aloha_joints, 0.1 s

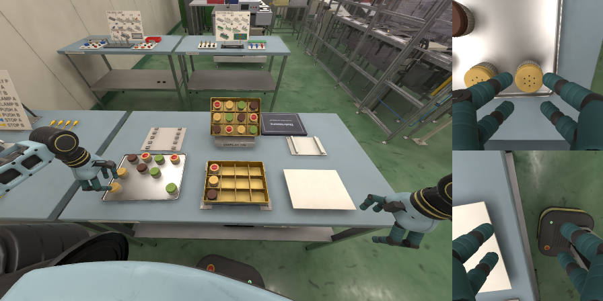R joints 92 94 -97 128 87 -86 -150, 346 -361 973, 0 0 -100, -100 -8 0, 70, tips 19 -43 131, 19 43 131, -19 43 131, -19 -43 131. L joints 106 118 -114 116 79 -84 14, 275 518 923, 0 0 -100, -97 -23 0, 30, tips 18 23 131, 19 -23 131, -19 -23 131, -19 23 131. Torso joints 732. Base. Head 15 50. Camera 126 20 1428, 62 16 -77, 26 -97 0
[1.851, 2.057, -1.997, 2.019, 1.378, -1.469, 0.236, 0.27, 0.018, 0.023, 0.131, 0.019, -0.023, 0.131, -0.019, -0.023, 0.131, -0.019, 0.023, 0.131, 1.605, 1.637, -1.699, 2.241, 1.510, -1.497, -2.619, 0.62, 0.019, -0.043, 0.131, 0.019, 0.043, 0.131, -0.019, 0.043, 0.131, -0.019, -0.043, 0.131, 0.732, 0.000, 0.000, 0.000, 0.259, 0.872]

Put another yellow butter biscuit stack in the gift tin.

[1.848, 2.056, -2.009, 2.018, 1.373, -1.455, 0.238, 0.27, 0.018, 0.023, 0.132, 0.019, -0.023, 0.131, -0.019, -0.024, 0.131, -0.019, 0.024, 0.131, 1.605, 1.637, -1.699, 2.241, 1.511, -1.497, -2.619, 0.62, 0.019, -0.043, 0.130, 0.019, 0.043, 0.131, -0.019, 0.043, 0.131, -0.019, -0.043, 0.131, 0.732, 0.000, 0.000, 0.000, 0.259, 0.872]
